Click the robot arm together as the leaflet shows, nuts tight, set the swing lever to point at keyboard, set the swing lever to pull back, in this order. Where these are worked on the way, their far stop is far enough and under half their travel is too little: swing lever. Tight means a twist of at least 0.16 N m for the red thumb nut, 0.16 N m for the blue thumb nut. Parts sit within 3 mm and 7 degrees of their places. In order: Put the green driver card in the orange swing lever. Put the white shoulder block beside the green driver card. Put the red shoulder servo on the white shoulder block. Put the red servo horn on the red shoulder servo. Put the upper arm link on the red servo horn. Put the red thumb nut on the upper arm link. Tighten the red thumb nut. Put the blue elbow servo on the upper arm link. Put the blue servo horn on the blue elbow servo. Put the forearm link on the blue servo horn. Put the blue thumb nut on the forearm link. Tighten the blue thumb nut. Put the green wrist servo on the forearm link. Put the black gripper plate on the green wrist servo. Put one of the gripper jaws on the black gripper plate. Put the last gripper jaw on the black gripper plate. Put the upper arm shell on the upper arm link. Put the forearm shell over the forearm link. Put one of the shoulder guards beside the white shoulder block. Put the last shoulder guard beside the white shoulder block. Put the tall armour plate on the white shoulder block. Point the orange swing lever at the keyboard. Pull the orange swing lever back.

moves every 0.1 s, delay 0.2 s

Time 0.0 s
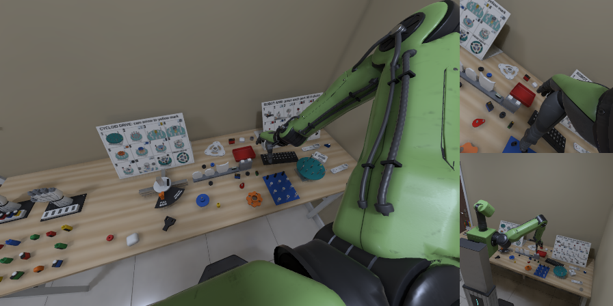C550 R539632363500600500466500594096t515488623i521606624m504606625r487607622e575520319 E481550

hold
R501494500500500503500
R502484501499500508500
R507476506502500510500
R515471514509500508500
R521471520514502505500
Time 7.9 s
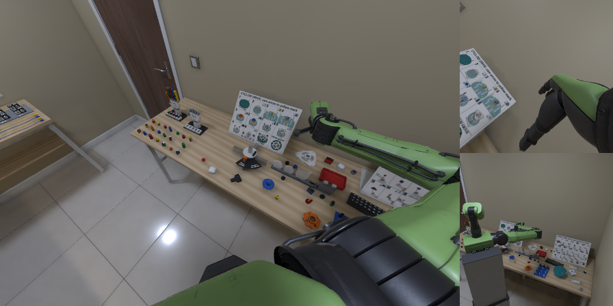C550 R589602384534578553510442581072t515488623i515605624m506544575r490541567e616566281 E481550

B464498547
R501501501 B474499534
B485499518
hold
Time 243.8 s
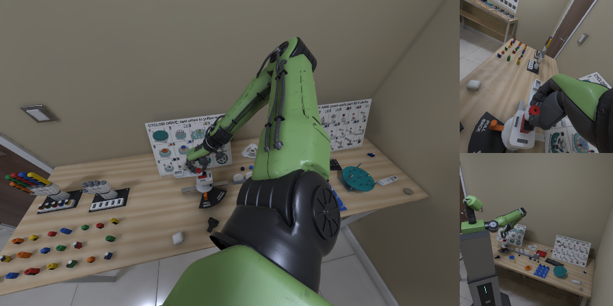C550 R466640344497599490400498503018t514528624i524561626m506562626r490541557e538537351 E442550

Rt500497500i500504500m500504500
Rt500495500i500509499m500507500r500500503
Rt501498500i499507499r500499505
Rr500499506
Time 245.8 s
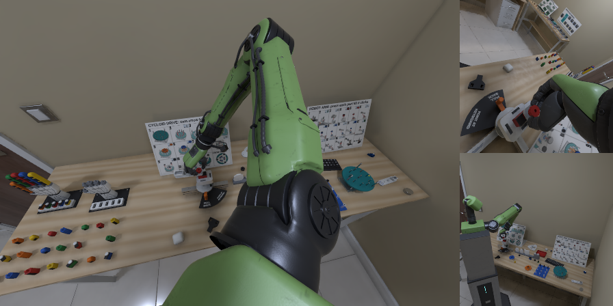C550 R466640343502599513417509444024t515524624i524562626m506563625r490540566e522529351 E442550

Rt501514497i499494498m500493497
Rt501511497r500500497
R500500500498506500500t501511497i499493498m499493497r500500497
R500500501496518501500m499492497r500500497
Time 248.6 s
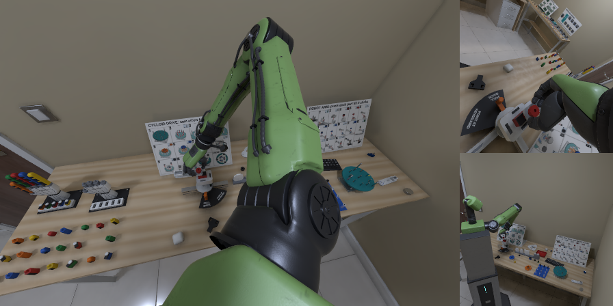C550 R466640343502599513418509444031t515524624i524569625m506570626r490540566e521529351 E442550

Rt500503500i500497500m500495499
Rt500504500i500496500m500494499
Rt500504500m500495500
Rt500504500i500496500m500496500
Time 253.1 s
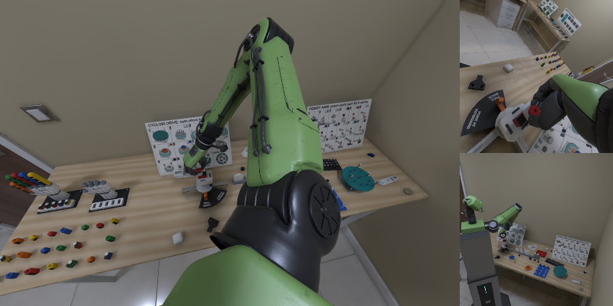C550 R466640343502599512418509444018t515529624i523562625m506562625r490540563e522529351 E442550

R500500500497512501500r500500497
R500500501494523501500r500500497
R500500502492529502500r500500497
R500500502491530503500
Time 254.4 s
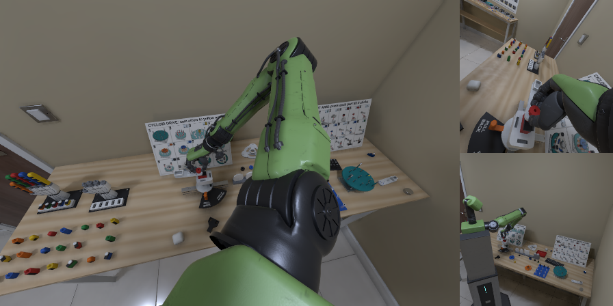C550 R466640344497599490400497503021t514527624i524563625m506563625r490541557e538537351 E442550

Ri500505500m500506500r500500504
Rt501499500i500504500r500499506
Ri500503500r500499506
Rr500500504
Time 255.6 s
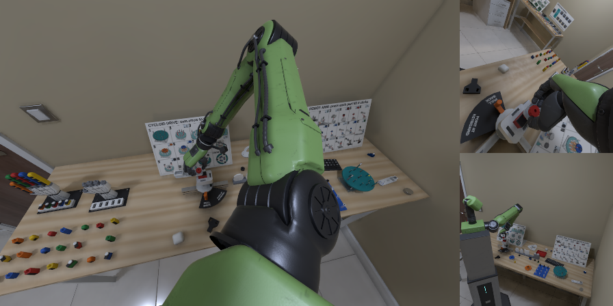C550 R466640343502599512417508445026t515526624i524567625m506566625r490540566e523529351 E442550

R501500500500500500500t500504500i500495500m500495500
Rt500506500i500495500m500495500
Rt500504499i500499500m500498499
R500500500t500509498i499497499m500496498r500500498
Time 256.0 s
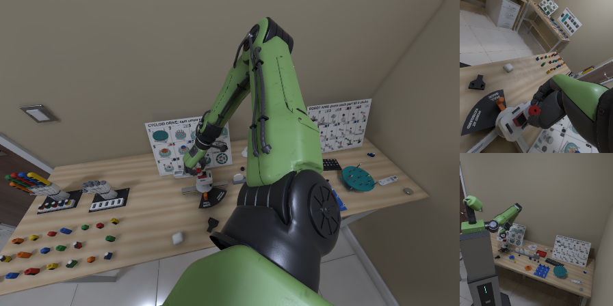C550 R466640343502599513418509444020t515528625i524562626m507562626r490540566e522529351 E442550

Rt501515496i499495498m499494497r500500497
Rt501515496i499494498m499493497r500500497
R500500500499502500500t501516495i499492497m499491496r500500497
R500500500497512501500t500511497i499494498m500494498r500500497
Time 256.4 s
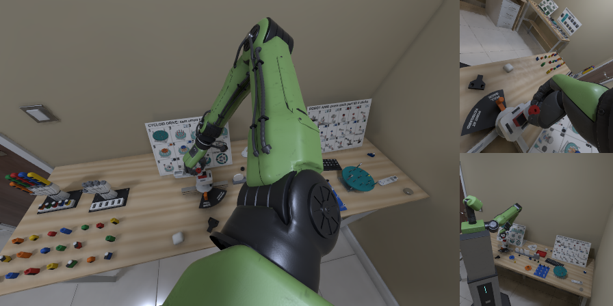C550 R466640343502599513418509444018t516530625i524562625m506562625r490540563e521529351 E442550

R499499501494523502500r500500497
R500499502492529502500r500500497
R500500502490530503500t502512497i499495499r500501497
R500500502489529503500
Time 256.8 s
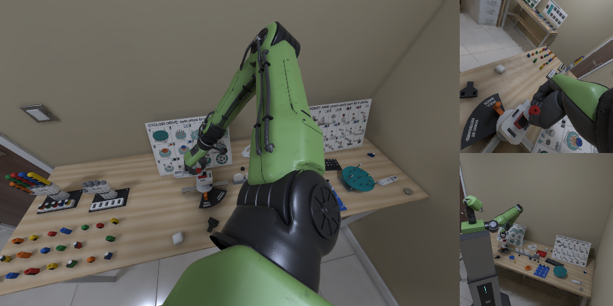C550 R466640343502600504405504468017t514530624i524562625m506562626r490540559e528532351 E442550

R500500502488526504500
R500500502492516503500t503511497r500501499
R500500501497506501500t502508498i499496499m500495498
Rt501503499i500499499m500498499
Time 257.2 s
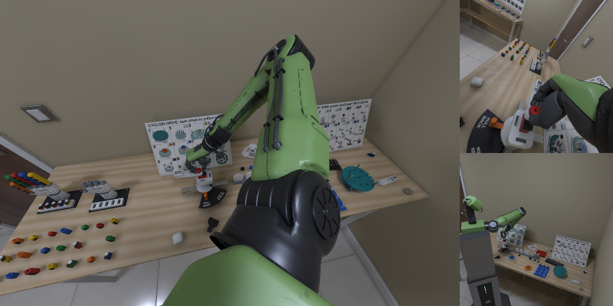C550 R466640343497599489400497502017t514530624i524562626m506562626r490541557e537537351 E442550

Rt499499500i500501500m500501500r500499501
Rt499498500i500502500m500503500
Rt500497500i500504500m500504500
Rt500496500i500504500m500504500
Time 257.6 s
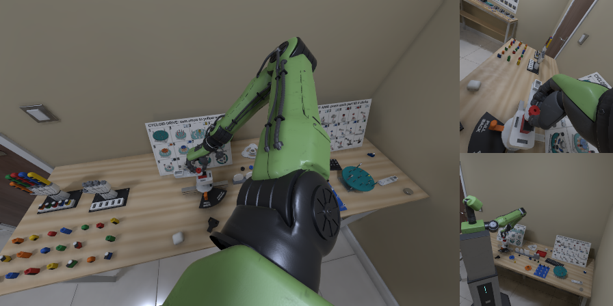C550 R466640344497599489400497503021t514527625i524563626m506563626r490541557e538537351 E442550

Ri500506500m500506500r500499504
Rt501498500m500504500r500499506
Rr500499506
Rt501500500r500500504
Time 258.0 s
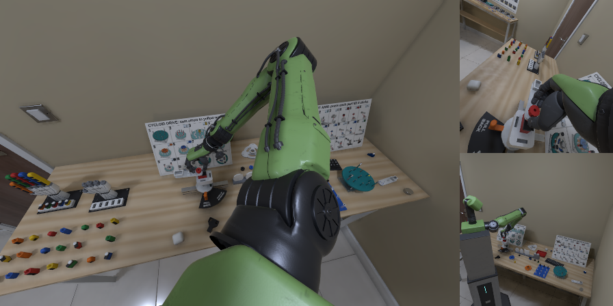C550 R466640344497599489400497503031t514524624i524569626m506570626r490540561e538537351 E442550

R500500499501497500500
R500500498508483498500
R499500497514468496500r500500501
R498499496516459495500
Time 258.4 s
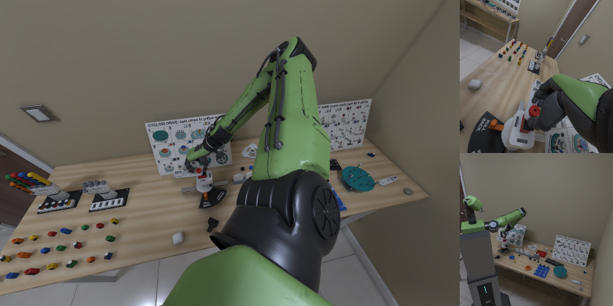C550 R466640343499600493400498494031t515524624i524570626m506570626r490540565e535536351 E442550

R498500497513458496500t500505500i500495500m500495500
R500500498508472498500i500494500m500494500
Rt500505500i500494500m500494500
Rt500500499i500494500m500494500
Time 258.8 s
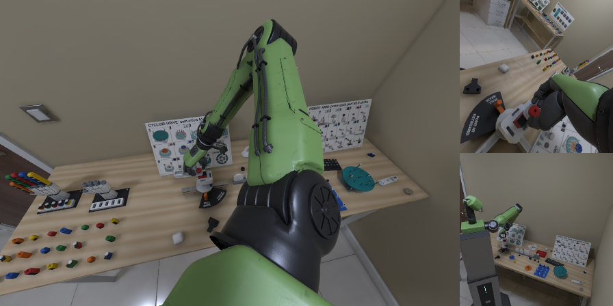C550 R466640343502599513417509445025t515526625i524566626m506566626r490540566e523529351 E442550

Rt500499500i500494500m500494500
Rt500502499i500498499m500498499
Rt500508499i499497499m500497498r500500499
Rt501514497i499495498m500495497r500500497
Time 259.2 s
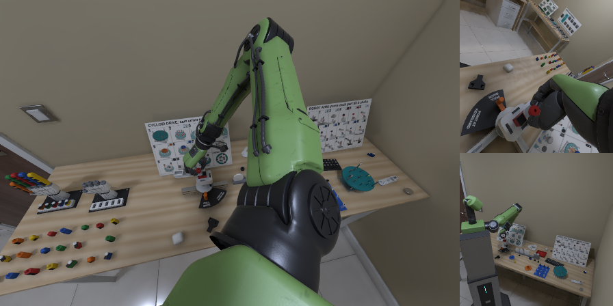C550 R466640343502599513418509444020t515526624i524561626m506562626r490540566e522529351 E442550

R501500501499502500500t501511498m500496498
R500499501497512500500i499494498m500494498r500500497
R499500501494523501500t500509498r500500497
R500500501492529502500r500500497
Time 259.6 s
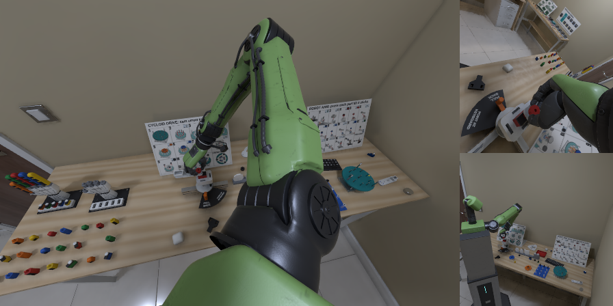C550 R466640343503599511414508449018t515529624i524562625m506562625r490540563e523529351 E442550

R501499502490530503500r500500497
R501499502489529504500
R500500502489526504500t503510498r500501497
R500500501492517503500
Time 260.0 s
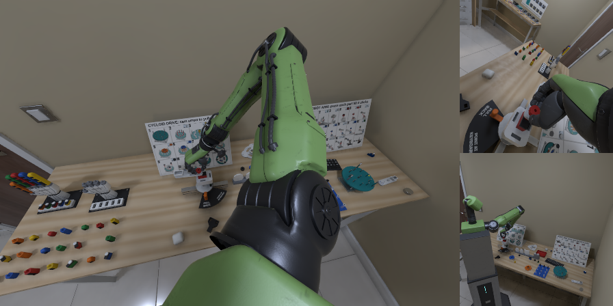C550 R466640343500600496401500488017t514529624i524561625m507562626r490540559e534535351 E442550

Rt502507498i499496499m499495498
Rt500502499i500499499m500498499r500499501
Rt500499500i500501500m500501500r500499502
R500500500t500498500i500502500m500502500
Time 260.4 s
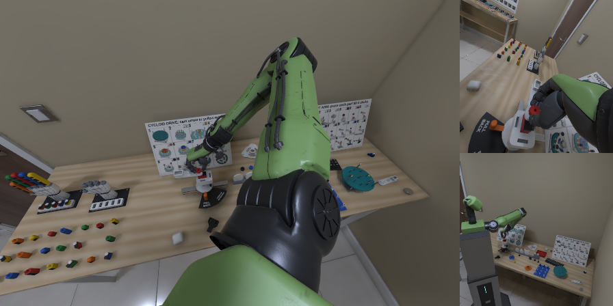C550 R466640343497599489400497503018t514529624i524561625m506562626r490541557e538537350 E442550

Rt500497500i500503500m500504500
Rt500496500i500504500m500504500
Rt501497500i500506500m500506500r500500503
Rr500500505
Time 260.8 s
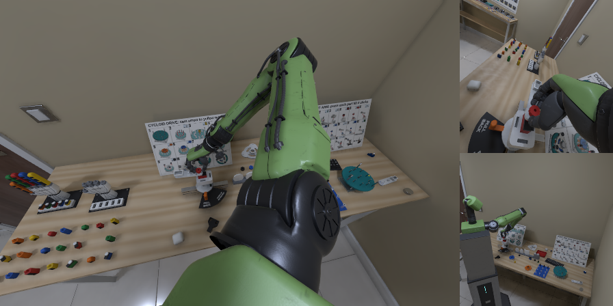C550 R466640343497599489400497503025t514525624i524565625m506566626r490540559e538537350 E442550

Rr500500505
Rr500500504
R500500500501497499500
R499500498508483497500
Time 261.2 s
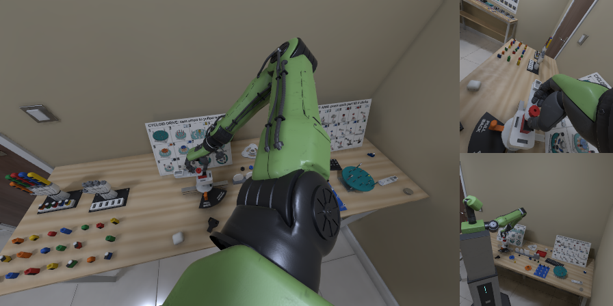C550 R466640344497599489400497503031t514524624i524569625m506570626r490540564e538537351 E442550

R499500497515468496500
R498500496516458496500
R499500497513458497500
R500500498507473498500
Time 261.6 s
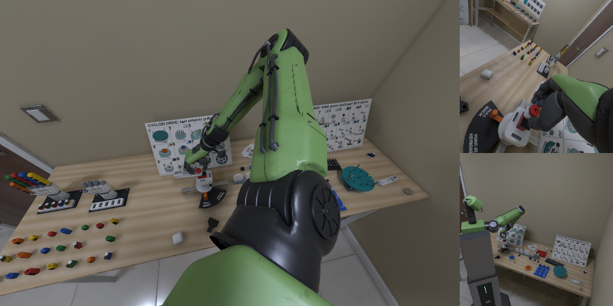C550 R466640343502600506406504465031t514524624i524569625m506570626r490540565e528531351 E442550

hold
hold
R500500500500500500500
hold
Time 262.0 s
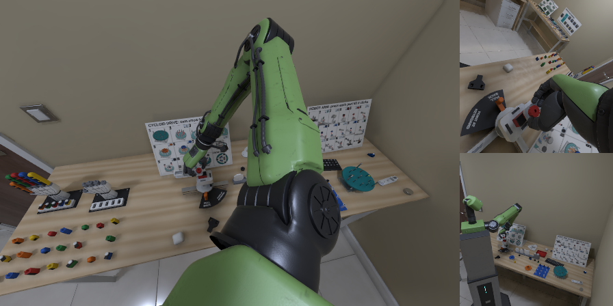C550 R466640343502599513417509444031t514524624i524569625m506570626r490540565e522529351 E442550

R499500500t501504500i500496500m500495499
Rt501505500i500495500m500494499
Ri500495500m500494500
Rt500504500i500495500m500495500
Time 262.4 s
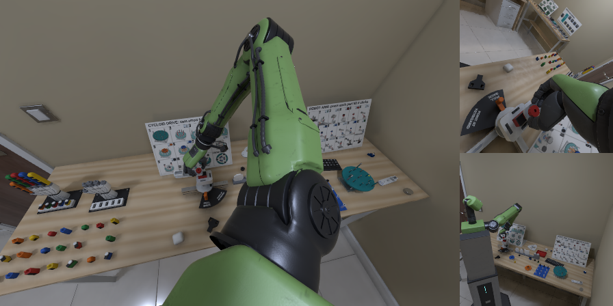C550 R466640343502599513418509444025t515527624i524566625m506566625r490540565e522529351 E442550

Rt500499500i500495500m500495500
Rt500499500i499499500m500499500
Rt500506499i499498499m500498499
Rt501513497i499497499m500496498r500501498
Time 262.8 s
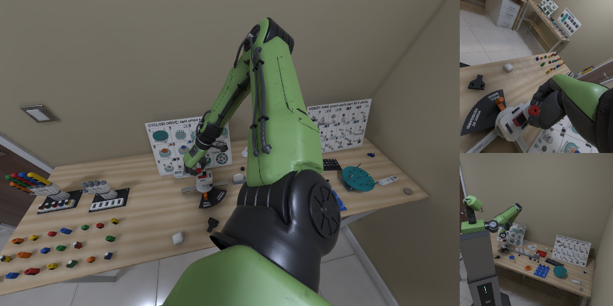C550 R466640343502599513418509444021t515527624i524562626m506562626r490540565e522529351 E442550

R500500500499502500500t501516496i499494498m500494497r500500497
R500500500497512500500t501514496r500500497
R499500501495523501500t501514496i499492498m499493497r500500497
R500500502492529502500i499493498r500500497
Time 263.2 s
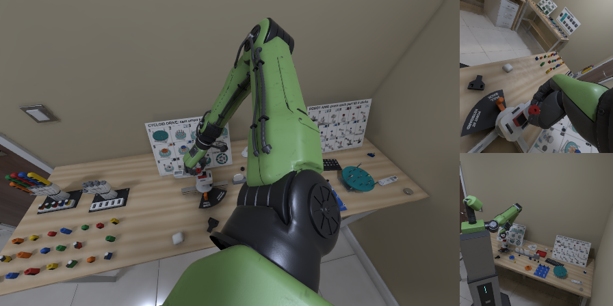C550 R466640343503599511414508450018t515530624i524562625m507562625r490540563e523529351 E442550

R500500502490530503500r500500497
R500500502489529504500
R500500502489526504500r500501497
R501500502493516503500
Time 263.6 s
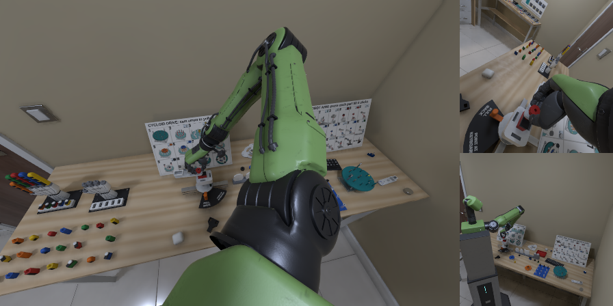C550 R466640343501600496401500489017t514530624i524561625m506562625r490540559e533534351 E442550

R500500501497506501500t502510497i499495498m500495498
Rt501503499i500498499m500498499r500499501
Rt500499500i500501500m500501500r500499502
Rt500498500i500502500m500502500
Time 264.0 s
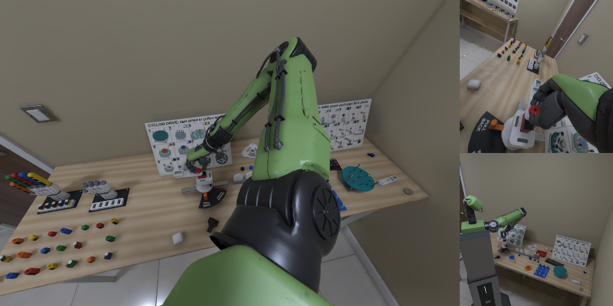C550 R466640344497599490400498503018t514529624i524562625m506562625r490541557e537537351 E442550

Rt500497500i500503500m500504500
Rt500496500i500504500m500504500
Ri500506500m500505500r500500503
Rt501498500r500500505
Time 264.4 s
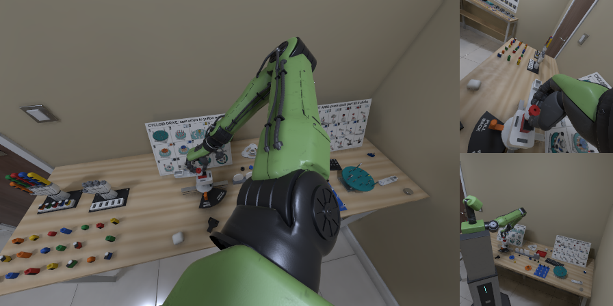C550 R466640344497599490400498503025t514526624i524565625m506566625r490540559e537537351 E442550

Rr500500505
Rr500500504
R500500499501497500500
R499500498507483498500
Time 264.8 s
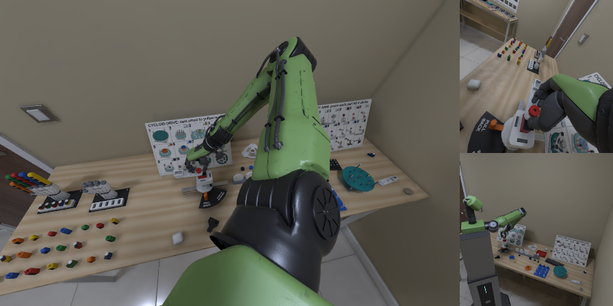C550 R466640344497599490400498503031t515524624i524570625m506569625r490540565e537537351 E442550

R499500497514468496500
R498499497516458496500
R499499497513459496500t500503500i500496500m501497500
R500500498507473498500t500504500m501496500
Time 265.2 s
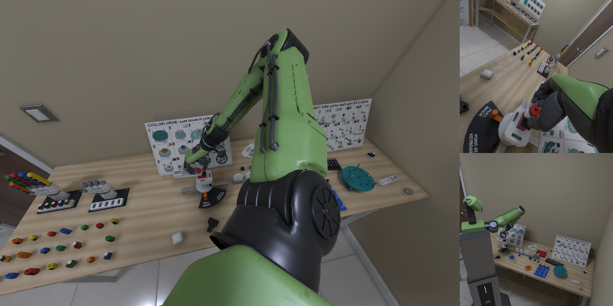C550 R466640343502600506407504465031t515524624i524570625m506569625r490540566e528531351 E442550

Ri500496500m500496500
Rt500500501i500496500m500496500
Rt500498500i500496500m500496500
Rt500498500i500495500m500496500
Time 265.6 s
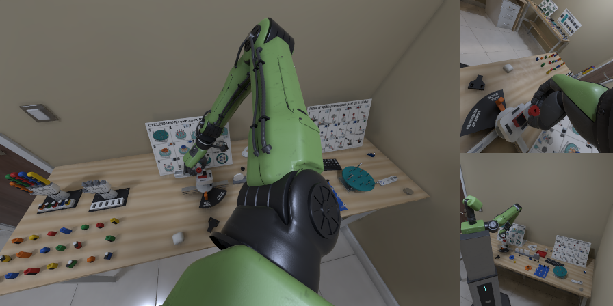C550 R466640343501599512418508444023t515527624i524565625m506564625r490540566e522529351 E442550

Ri500497500m500501500
Rt501506499i499499499m500499499
Rt501511498i499498499m500497499r500501498
Rt501513497i499496498m499495498r500500497
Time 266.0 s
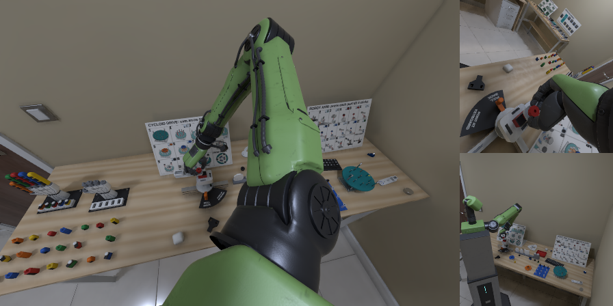C550 R466640343502599512417508444022t515526624i524562625m507563625r490540566e522529351 E442550

R500499500500502500500t500508499r500500497
R500499500498512500500t500508498i499495498r500500497
R500500501495523501500i499495499m500496499r500500497
R500500502492529502500t501509498i499495499r500500497
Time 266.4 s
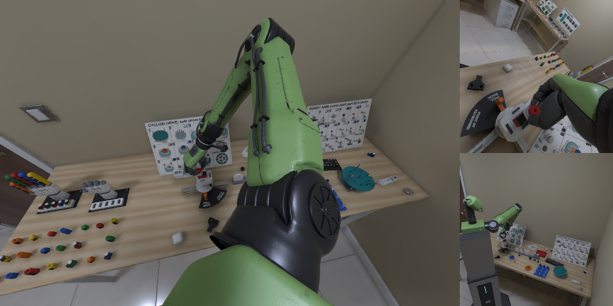C550 R466640343502599511414508450018t515529624i524562625m506562624r490540562e524530351 E442550

R500500502490529503500m500495499r500500497
R500500502489528503500t502509498i499494498r500501497
R500500502489526504500
R500500502492517503500m500495498r500501498
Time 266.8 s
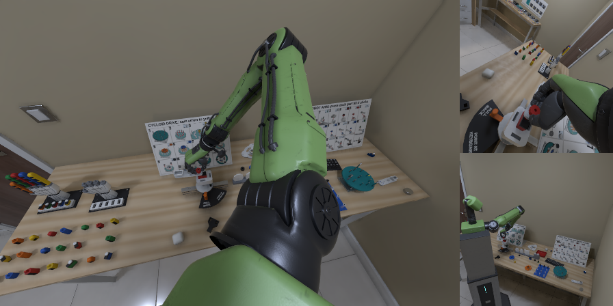C550 R466640343501600497401500488017t514530624i524562625m506562625r490541558e533534351 E442550

Rt501507498i499496499m500496498
R500500500t500502500i500499500m500499500r500500501
Rt500499500i500501500m500501500
Rt500498500i500502500m500502500
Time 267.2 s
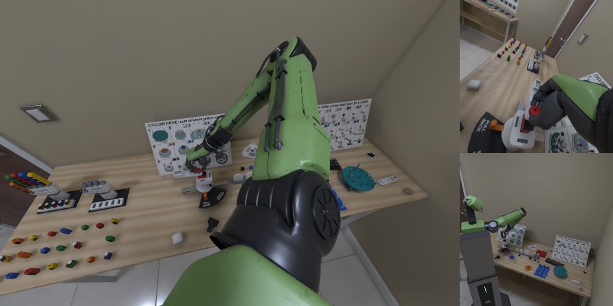C550 R466640344497599490400497503018t514529624i524562625m506562625r490542557e537537351 E442550

Rt500497500i500504500m500504500
Rt500496500i500504500m500505500
Rt501497500i500505500m500505500r500499504
Ri500504500m500504500r500499505
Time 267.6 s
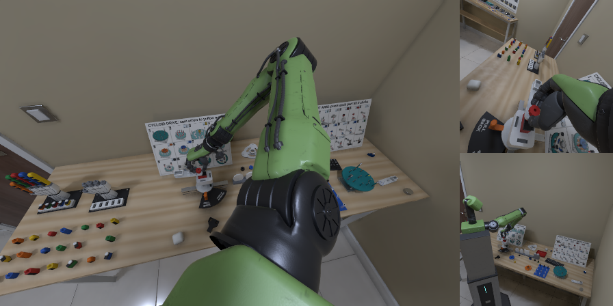C550 R466640344497599490400497503026t514525624i524566625m506566625r490541558e538537350 E442550

Rr500499506
Rr500500504
R500500500501497499500r500500503
R499500498508483498500
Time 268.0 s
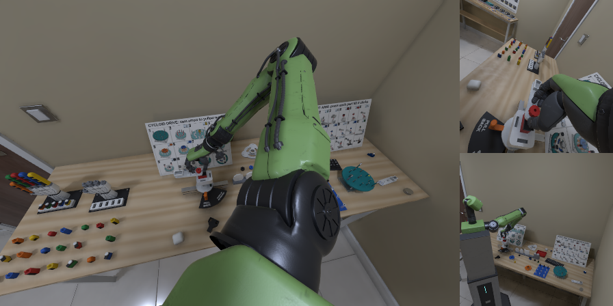C550 R466640344497599490400497503031t515524624i524569625m506570625r490540564e538537351 E442550

R499500497514468496500
R499499496515459496500
R499499497513459497500t500504500i500496500m500496500
R499500498508473498500
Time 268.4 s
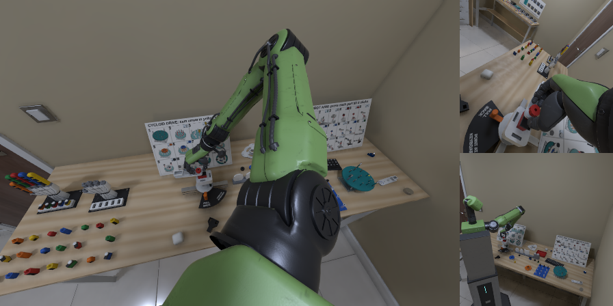C550 R466640343502600505406504465031t515524624i524569625m506570625r490540566e528532351 E442550

R500500500503489499500t500504500i500496500m500495500
Rt500499500i500496500m500495500
Ri500496500m500495500
Ri500495500m500495500
